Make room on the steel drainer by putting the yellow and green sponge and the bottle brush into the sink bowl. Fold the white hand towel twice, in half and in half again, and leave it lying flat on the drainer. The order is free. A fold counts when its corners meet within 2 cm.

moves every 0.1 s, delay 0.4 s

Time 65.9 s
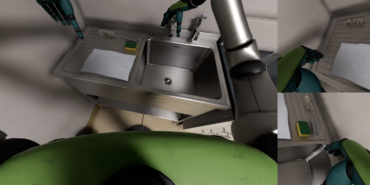C564 R540574380500600500442500582096t515488623i521606624m504606625r487607622l472604602e601572306 L439552344500600501557501418096t515512623i521394624m504394625r487393622l472396602e379511280

hold
R496503503500502500500t500505501i500495501m500495500r500495500l500497502
R489507507501504501500
R480514512501508502500t500504501i500495501m500495500r500495500l500497502
R471520517501511503500t500503501i500499500m500499500r500496500l500497502
R465524521502513503500t500509502i500496501m500498500
R462526524503515504500t500502500i500499500m500497500
R461528525503516504500t500505501i500497501m500498500
R460528524503516504500t500512501i500493501m500496500
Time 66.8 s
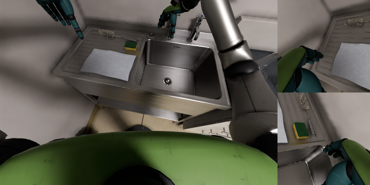C564 R532580385497600501452498588092t515493624i521600626m504601625r488600622l472601604e595574309 L439552344500600501557501418096t515512623i521394624m504394625r487393622l472396602e379511280

R459527524503516504500t500501500i500499500m500499500
R460527524503516504500t500505500i500498500m500497500
R460528524503516503500t500490498i500505499m500501500
R460528524503516503500
R463525523503515504500m500502500
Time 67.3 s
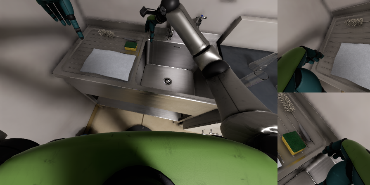C564 R507596400490599508483491598077t515503626i521594626m504597625r488599622l472599605e576581314 L439552344500600501557501418096t515512623i521394624m504394625r487393622l472396602e379511280

R467522520502513503500
R474517515502510502500e466489503
R483511510502507502500e480487503
R493506506501504501500e490491502
R497502503501502500500e496496501
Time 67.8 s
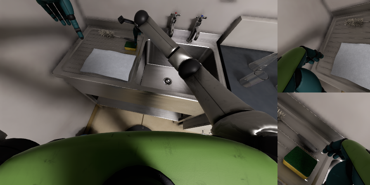C564 R487610412487598514510488599088t515495624i521598626m504598625r488599622l472599605e550581317 L439552344500600501557501418096t515512623i521394624m504394625r487393622l472396602e379511280

hold
hold
R500500500
R498506503e498496501
R496512506e493492502
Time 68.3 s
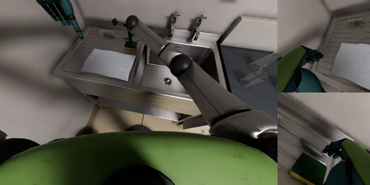C564 R484612414487598516516486598088t515495624i521598626m504598625r488599622l472599605e544577318 L439552344500600501557501418096t515512623i521394624m504394625r487393622l472396602e379511280

R494519510500499500500e485490501
R493525511e477489499
R495525509e478492498
R498523505e483497497
R500517502e488500497
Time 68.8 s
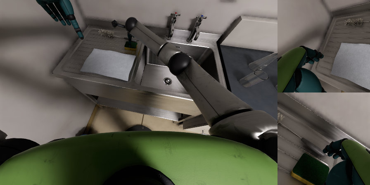C564 R482617416487598516515486598088t515495624i521598626m504598625r488599622l472599605e540574318 L439552344500600501557501418096t515512623i521394624m504394625r487393622l472396602e379511280

R500511501e492500498
R499505500
hold
hold
hold
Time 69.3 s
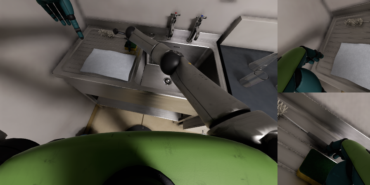C564 R481628419487598516515486598088t515495624i521598626m504598625r488599622l472599605e532572317 L439552344500600501557501418096t515512623i521394624m504394625r487393622l472396602e379511280

Rt500506500i500496500m500494500r500495500l500498501
Rt500512500i500490500m500489500r500489500l500493503
Rt500512500i500490500m500488500r500488500l500492503
Rt500511500i500490500m500488500r500488500l501491503
Rt500511500i500490500m500488500r500488500l500490501
Rt500510500i500490500m500494500r500495500l500487501
Ri500491500m500495500r500495500l500495500
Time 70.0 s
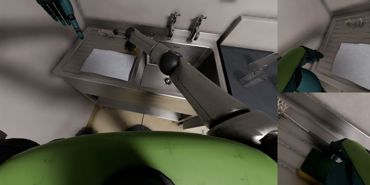C564 R481628419487598516515486598068t515505624i521589626m504588625r488589622l472593608e531572316 L439552344500600501557501418096t515512623i521394624m504394625r487393622l472396602e379511280

Rt500498500i500495500m500495500r500496500l500496500
Rt500499500i500499500m500499500r500495500l500497500
Rt500508499i500496499m500498499r500495500l500495500
Rt500517499i500492499m500497499
Rt501521498i500490499m500495499
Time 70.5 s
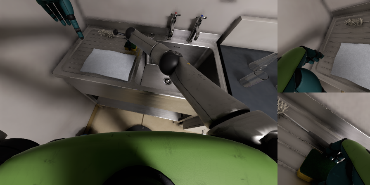C564 R481628419487598516515486598053t515511625i521579626m504578626r488578622l473580609e531572316 L439552344500600501557501418096t515512623i521394624m504394625r487393622l472396602e379511280

Rt500519497i500490498m500495499r500496500l500498500
Rt500518497i500490498m500493499r500494500l500496500
Rt500514498r500494499l500495500
Rt500509499i500494500r500494499l500495500
Rt499506499m500497500r500495499l500496500
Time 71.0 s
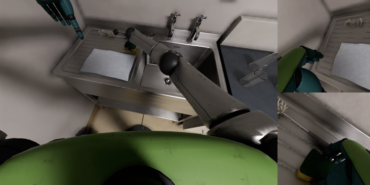C564 R481628419487598516515486598042t516519624i521575625m504576625r487575622l473575609e531572316 L439552344500600501557501418096t515512623i521394624m504394625r487393622l472396602e379511280

Rt499504499i500496500r500495500l500497500
Rt499504499
Rt499504500i500497500l500498500
Rt499505500m500499500
Rt499505500
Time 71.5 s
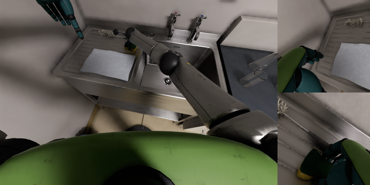C564 R481628419487598516515486598039t516518624i521572626m504572625r487569622l472569609e531572316 L439552344500600501557501418096t515512623i521394624m504394625r487393622l472396602e379511280

Ri500497499
Li500499500
Lt515491503i502491496m500495500r500499500
Lt543462498i506477487m500480496r498490497l498498499
Lt555430481i510469480m501466487r495481491l492493495
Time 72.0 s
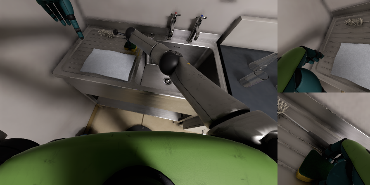C564 R481628419487598516515486598044t516514625i521573626m504572625r487569622l472568609e531572316 L439552344500600501557501418096t515512623i521394624m504394625r487393622l472396602e379511280

Lt536415463i511468472m502461478r492468480l486486488
Lt512437465m502474481r492471477l485486486
Lt496466478m501486487r495483485l487487485
Lt495489494m500493492r497492490l492493490
Lt497496499l496495493
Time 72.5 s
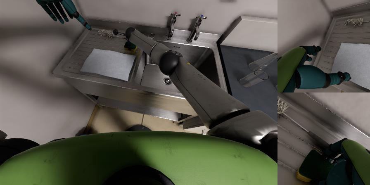C564 R481628419487598516515486598044t516514625i521573625m504572625r487568622l472568609e531572317 L439552344500600501557501418061t575433600i532361602m505353608r481365607l461386595e379511280

R501498500t499507499 Li500500499m500503504r500503504l499501500
R501492498 Lt499499499i499505505m500510511r502510511l501506507
R503483495i500497500 Li499508507m500511512r502513513l502509509
R509474491t499507500e537495509 Li499506505m500510510r502511510l502510509
R518470489e545492509 Li499505504m500515511r502516511l503511509
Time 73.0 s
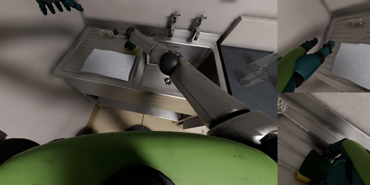C564 R481628419487598516515486598044t516514625i521573625m504572625r487568622l472568609e532572317 L439552344500600501557501418047t569413587i534357598m506344599r477353595l451377584e379511280

R532474490 Li499505503m500516511r501508506l502510507
R543480493 Li499505503m500510506r501511506l502508505
R550486493t500507499 Li499506503m500509505r501507504l502507504
R550490490e554499494 Li499507502m500506503
R550493488e553499490 Li502489491m500501501l500501501
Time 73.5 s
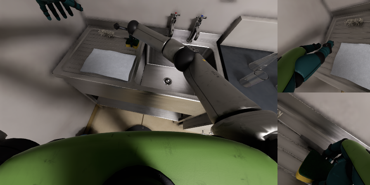C564 R489615415487598517515485598045t516512625i521574626m504572625r487568622l472568609e553570320 L439552344500600501557500418028t568412586i531372612m506366619r480375614l455393598e379511280

R550496487e550501487 Lt498498499i501494495m500504502r500505502l501502501
R551499485e548502483 Lt496497499i500504501m500508503r501507503l501504502
R550500485e546501481 L501501502t495496498i499510505m500507503r501507503l501504501
R549500485e543499479 L502506508501502500500t495497499i499506503m500506502r501506502l501503501
R549501485e541499477 L504513516501505501500t504503501i500502501m500495498r499494498l499497498
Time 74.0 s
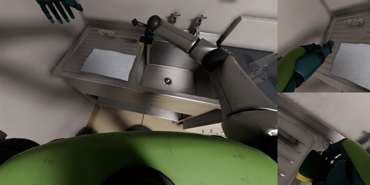C564 R517610409487598517515485598046t516512625i521574626m504572625r487568622l472568609e582570316 L439552344500600501557500418024t568412586i532372611m506373623r481383618l457399602e379511280

R550503484e539499475 L507521525502507501500m500494497
R548507485e535499475 L510526533503509501500l499497499
R542519488 L510531538503511501500
R532532492 L510533541504512500500
R519543497 L510534542504512500500
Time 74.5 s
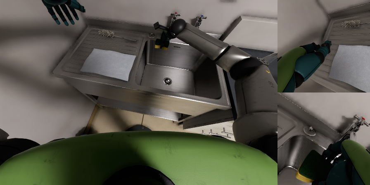C564 R547611400487598516515486598046t516512625i521574626m504572625r487568622l472568609e605570304 L441559353499600503550503414018t568412586i531382616m506376624r481383619l457400602e380513284

R507549500 L511533541504512501500e512515519
R502552502 L511533542505512501500e513515519
R501553502 L511534542505512500500e514518519
R500552502 L510534542504512500500
R500551502e484521502 L510532541504511500500
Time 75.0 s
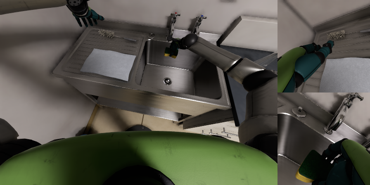C564 R559629397487598516515486598046t516512625i521574626m504572625r487568622l472568609e613576295 L447575374499600508532508405019t569412586i531382616m506375623r481382618l457400602e386522295

R500552502e482521502 L511533542505511500500
R500552501e479522502 L511534542505512501500
R500552501e477523501 L511534542505512501500
R500552500e474523502 L510532541505512500500
R500550500 L509529537504510500500
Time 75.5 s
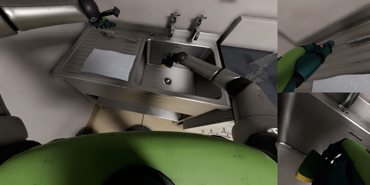C564 R559661398486598516515487598046t516512625i521574626m504572625r487568622l472568609e604588296 L454595399500599516507515401019t569412586i531382616m506375623r481382618l457400602e395533305

R500547500 L508524531503508500500
R500539500 L506517522503506500500
R500530500 L503510514503504500500
R500522500 L501504507
R500514500 L500501503
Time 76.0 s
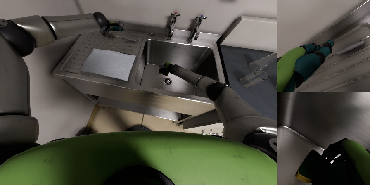C564 R559689398486598516515486598046t516512625i521573626m504572625r487568622l472568609e589600297 L459611419503598521488521403019t569412586i531382616m506375623r481382618l457400602e409546314

R501506500
hold
R500500501
hold
hold
